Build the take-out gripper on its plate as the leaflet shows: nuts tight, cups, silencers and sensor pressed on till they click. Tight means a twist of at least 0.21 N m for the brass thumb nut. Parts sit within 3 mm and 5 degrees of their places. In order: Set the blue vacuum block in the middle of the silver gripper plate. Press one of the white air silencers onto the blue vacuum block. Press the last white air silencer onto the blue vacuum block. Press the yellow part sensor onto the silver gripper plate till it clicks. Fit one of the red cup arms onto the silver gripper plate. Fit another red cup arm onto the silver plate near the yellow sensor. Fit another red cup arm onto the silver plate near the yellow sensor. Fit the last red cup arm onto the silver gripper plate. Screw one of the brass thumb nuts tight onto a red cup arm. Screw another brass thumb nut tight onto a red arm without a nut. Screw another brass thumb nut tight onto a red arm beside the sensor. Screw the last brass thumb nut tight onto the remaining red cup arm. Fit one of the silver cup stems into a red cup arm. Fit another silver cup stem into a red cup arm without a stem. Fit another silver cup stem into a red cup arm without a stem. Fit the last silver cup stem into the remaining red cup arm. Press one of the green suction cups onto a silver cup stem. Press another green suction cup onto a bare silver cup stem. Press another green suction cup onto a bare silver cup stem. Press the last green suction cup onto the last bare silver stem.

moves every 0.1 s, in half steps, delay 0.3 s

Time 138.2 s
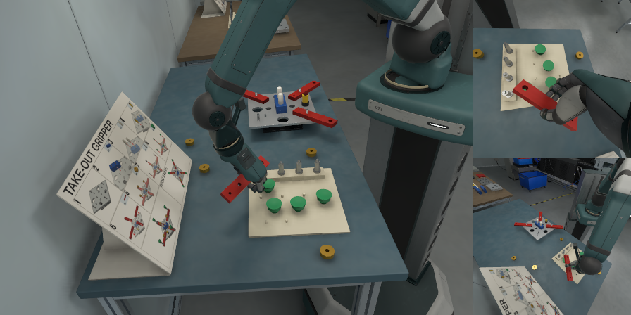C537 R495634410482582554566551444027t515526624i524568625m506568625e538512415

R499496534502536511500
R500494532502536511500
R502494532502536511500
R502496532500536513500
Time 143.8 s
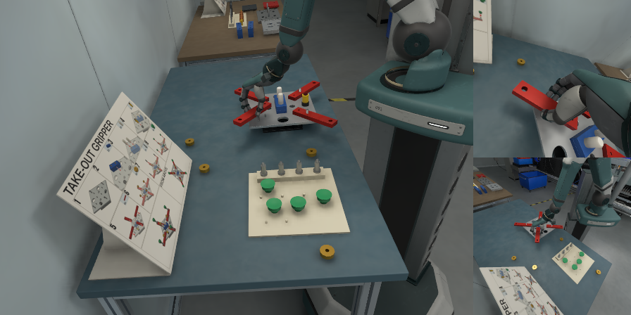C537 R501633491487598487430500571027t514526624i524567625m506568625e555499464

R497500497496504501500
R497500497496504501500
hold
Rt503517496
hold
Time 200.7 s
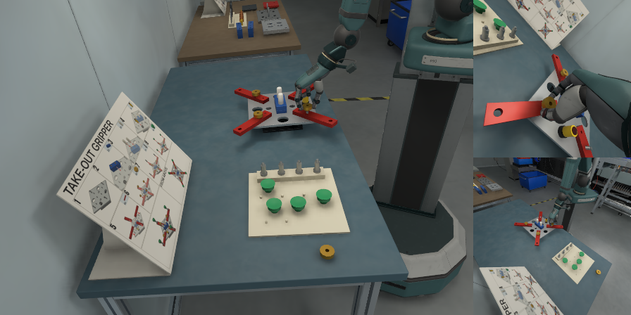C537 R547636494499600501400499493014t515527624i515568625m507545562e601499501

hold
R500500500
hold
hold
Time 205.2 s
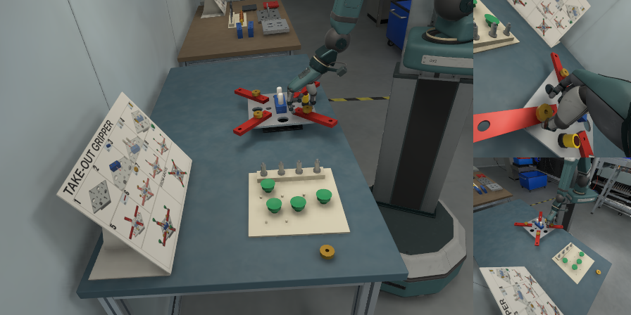C537 R542638493501600500400501493034t504508624i515572625m507543574e598502500

R458502568501518498500i499496499
R425500527501506498500t498499501i499487499
R437498462500490500500t499499500
R483500420500480500500i499499500
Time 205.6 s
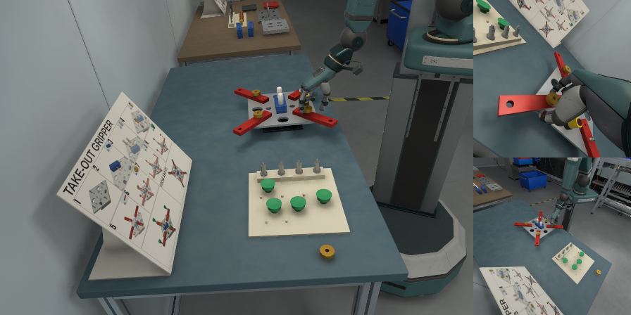C537 R551638496500600500400500497027t517521624i516584626m507543574e600499502

R541498436499482502500i500501500
R576498482499494502500t514514500
R563500545500512500500t505508500
R517500582500522500500t501502500
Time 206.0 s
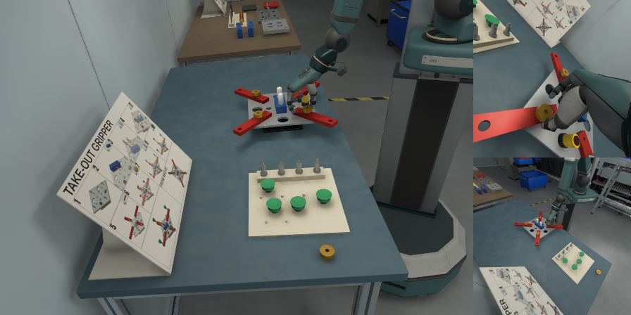C537 R542638492501600500400501493034t504508624i515572625m507543574e598502500

R458502568500518500500i499496500
R425502527501506498500t498499500i498487499
R437500462500490500500
R483500420500480500500t499499500i499499500
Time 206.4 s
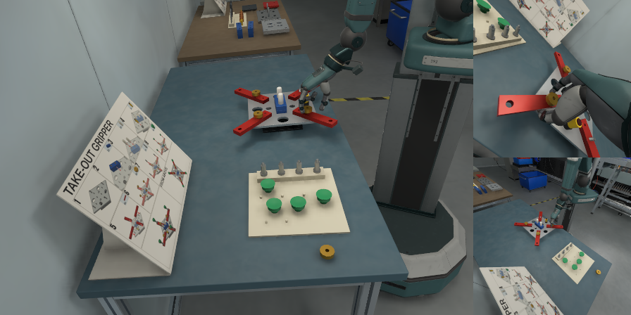C537 R551638496500600500400500497027t517522624i517584626m507543574e601499502

R543498436499484502500
R575498479t515514501i500501500
R562500542500512500500t506508500
R518500582498524499500t501502500
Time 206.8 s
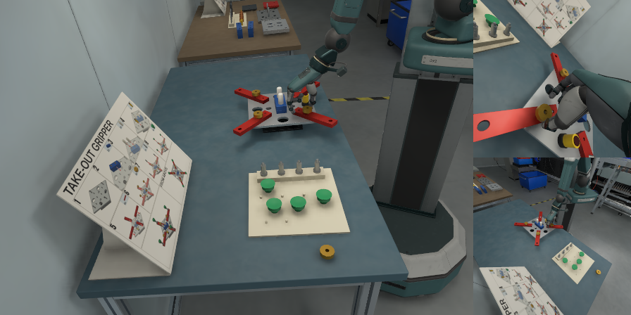C537 R542638493501600500400501493034t503509623i515572625m507543574e598502500

R458502568i499496500
R423500527501506498500t498499500i498487499
R437498462500490500500t499499500
R483500420502480501500i499499500
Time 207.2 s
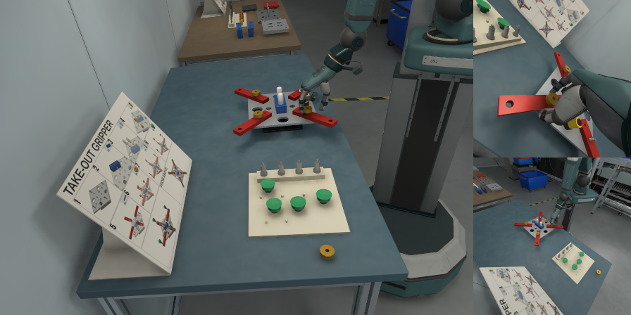C537 R551638496499600500400499497027t517522624i517584626m507543574e600499502

R543498436501482503500i500501500
R577498480499494502500t515514501
R564500543498512499500
R518500582498524499500t501502500
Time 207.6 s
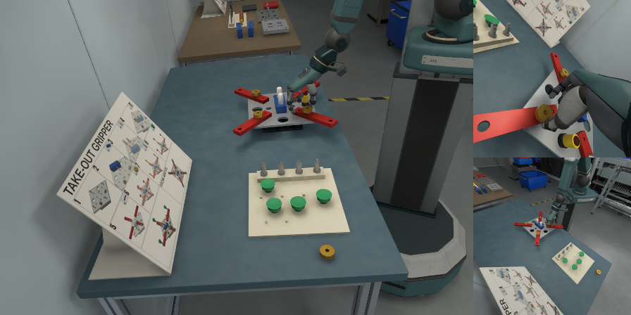C537 R542638493501600500400501493034t503508623i515572625m507543574e598502500

R458502568501518498500i499496500
R423502529501506498500t498499500i498487499
R437500462500490500500
R483500420500480500500i499499500
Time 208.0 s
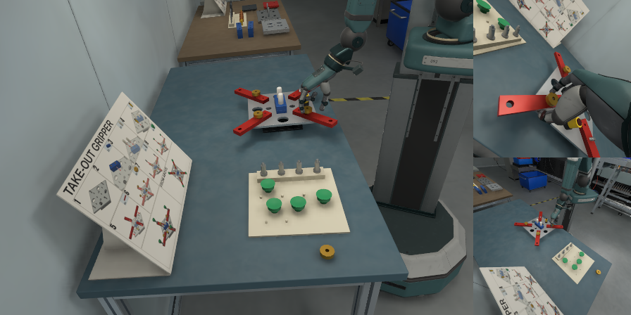C537 R551637496499600500400499497028t517521624i517585626m507543574e601499502

R543498436499482502500t509505500
R577498480499494502500t515514501i500501500
R563500545500512500500
R517500582500524500500t501502500
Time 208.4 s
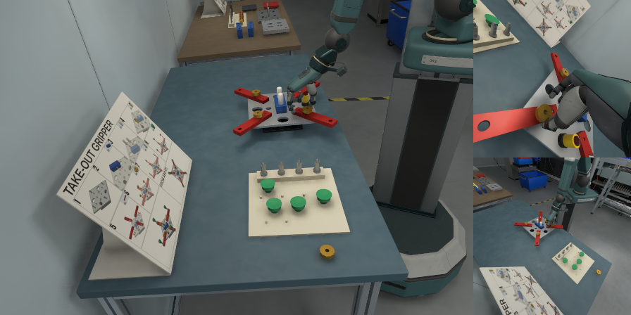C537 R542638493501600500400501493034t503509624i515572625m507543574e598502500

R458502568t499499500i499496500
R423500527t498499500i499487499
R437498462500490500500i499495500
R483500420500480500500t499499500i499499500
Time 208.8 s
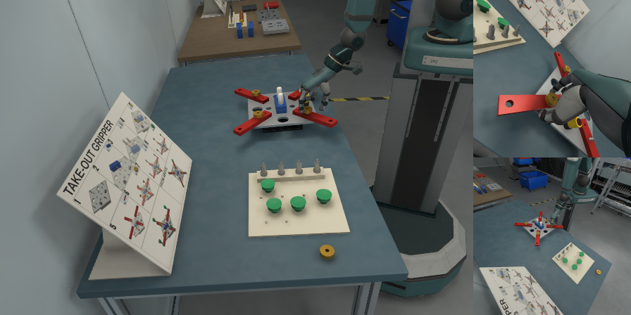C537 R551638496500600500400500497027t517522624i517584626m507543574e600499502

R543498435499482502500t509505500
R574498475t516513501
R555500519500506500500t507508500
R511500542498512499500t501502500
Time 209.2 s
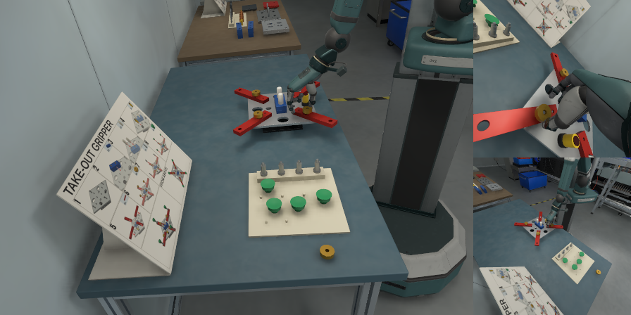C537 R542638493501600500400501493034t501509623i515572626m507543574e598502500

R490502530t499500500
R493502521t499499500
R497500520500504500500t499499500i496503500
R497500520i495504500
